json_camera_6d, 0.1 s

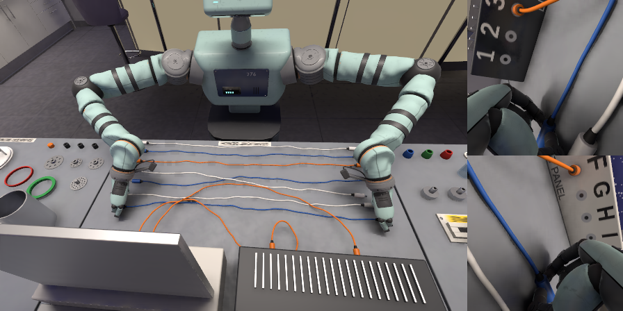R -358 166 725, -37 60 71, -1 76 -65, 2, tips 15 28 90, 16 49 91, 5 37 54. L 421 186 647, 47 61 64, 10 -76 65, 3, tips 16 -28 90, 15 -48 91, 5 -38 52. Base. Camera 634, -6 -65 -75
{"right": {"position": [-0.358, 0.166, 0.725], "rotation": [0.929, 0.252, 0.272, -0.014, 0.757, -0.653], "gripper": 0.002, "thumb": [0.015, 0.028, 0.090], "index": [0.016, 0.049, 0.091], "middle": [0.005, 0.037, 0.054]}, "left": {"position": [0.421, 0.186, 0.647], "rotation": [-0.876, 0.240, 0.418, 0.102, -0.755, 0.647], "gripper": 0.003, "thumb": [0.016, -0.028, 0.090], "index": [0.015, -0.048, 0.091], "middle": [0.005, -0.038, 0.052]}, "base": [0.000, 0.000, 0.000]}

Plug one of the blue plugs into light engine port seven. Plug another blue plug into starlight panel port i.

{"right": {"position": [-0.357, 0.157, 0.723], "rotation": [0.929, 0.246, 0.276, -0.009, 0.761, -0.648], "gripper": 0.000, "thumb": [0.016, 0.037, 0.086], "index": [0.017, 0.040, 0.086], "middle": [0.005, 0.038, 0.053]}, "left": {"position": [0.421, 0.175, 0.644], "rotation": [-0.876, 0.236, 0.422, 0.106, -0.758, 0.643], "gripper": 0.000, "thumb": [0.017, -0.037, 0.087], "index": [0.017, -0.039, 0.086], "middle": [0.005, -0.038, 0.052]}, "base": [0.000, 0.000, 0.000]}
